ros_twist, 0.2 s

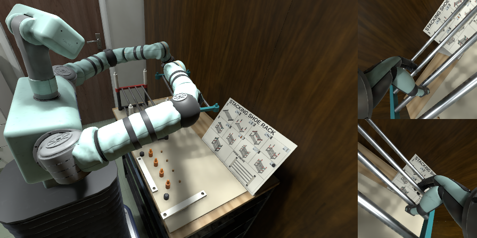R 561 -7 311, 0 0 -100, 98 -20 0, 43, tips 14 12 104, 20 69 105, 6 65 105. L 609 227 312, 0 0 -100, -98 20 0, 44, tips 12 -10 105, 20 -68 106, 5 -66 105. Base. Camera 125 -619 783, 42 69 -60, 88 -47 7

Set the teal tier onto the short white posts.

right_twist: {linear: {x: -0.036, y: 0.148, z: 0.038}, angular: {x: -0.01, y: 0.01, z: -0.08}}
right_gripper: {position: 0.028}
right_thumb: {thumb_x: 0.000, thumb_y: 0.000, thumb_z: 0.000}
right_index: {index_x: 0.000, index_y: 0.000, index_z: 0.000}
right_middle: {middle_x: 0.000, middle_y: 0.000, middle_z: 0.000}
left_twist: {linear: {x: -0.017, y: 0.141, z: 0.033}, angular: {x: -0.02, y: -0.02, z: -0.07}}
left_gripper: {position: 0.029}
left_thumb: {thumb_x: 0.000, thumb_y: 0.000, thumb_z: 0.000}
left_index: {index_x: 0.000, index_y: 0.000, index_z: 0.000}
left_middle: {middle_x: 0.000, middle_y: 0.000, middle_z: 0.000}
cmd_vel: {linear: {x: 0.000, y: 0.000}, angular: {z: 0.00}}
